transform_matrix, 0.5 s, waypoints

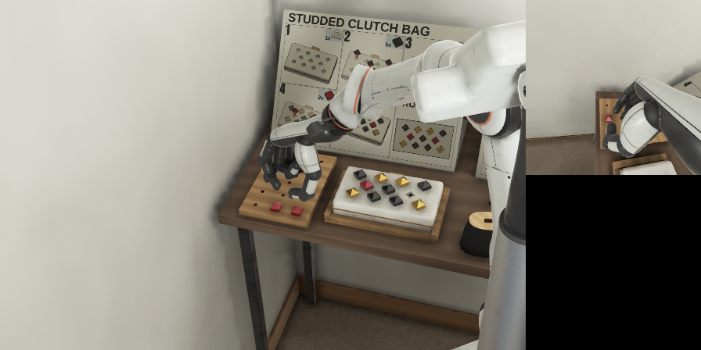R 600 173 46, -18 29 -94, 91 41 -5, 12, tips 24 43 155, 25 91 157, 9 61 105, -14 57 94, -30 55 85. Camera -431 504 1026, 73 -21 -65, -34 -94 -9
matrix: -0.375 0.909 -0.181 0.600 0.864 0.413 0.286 0.173 0.335 -0.049 -0.941 0.046; gripper: 0.012; thumb: 0.024 0.043 0.155; index: 0.025 0.091 0.157; middle: 0.009 0.061 0.105; ring: -0.014 0.057 0.094; little: -0.030 0.055 0.085

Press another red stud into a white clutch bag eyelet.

matrix: -0.434 0.882 -0.187 0.605 0.834 0.471 0.288 0.193 0.342 -0.031 -0.939 0.022; index: 0.025 0.091 0.156; middle: 0.009 0.062 0.106
